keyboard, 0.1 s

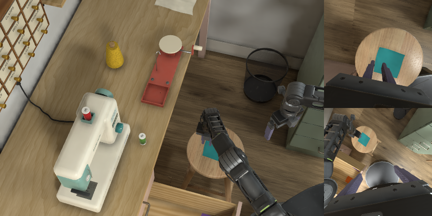R 432 1518 798, 0 100 0, 88 0 48, 110. L 183 1954 963, 0 100 0, 96 0 -29, 26. Camera 2458, -2 86 51, 100 2 0

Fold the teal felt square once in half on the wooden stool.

L> a1 f9 w1
